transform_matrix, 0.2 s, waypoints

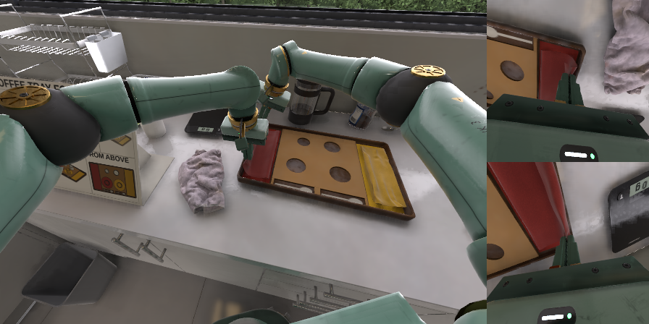R 688 -194 83, 19 18 -96, 46 85 25, 2. L 526 -106 78, 4 -11 -99, 47 88 -8, 2. Base. Head -12 48. Camera 172 -16 454, 65 -14 -74, -21 -98 0
right matrix: -0.867 0.460 0.194 0.688 0.492 0.851 0.182 -0.194 -0.081 0.253 -0.964 0.083; gripper: 0.002
left matrix: -0.880 0.473 0.042 0.526 0.466 0.878 -0.111 -0.106 -0.089 -0.078 -0.993 0.078; gripper: 0.002
base: 0.000 0.000 0.000
head: -0.210 0.838

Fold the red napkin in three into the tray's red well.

right matrix: -0.870 0.466 0.160 0.688 0.485 0.868 0.110 -0.193 -0.087 0.173 -0.981 0.074; gripper: 0.001
left matrix: -0.882 0.471 0.027 0.526 0.463 0.875 -0.138 -0.106 -0.089 -0.109 -0.990 0.069; gripper: 0.001
head: -0.207 0.838
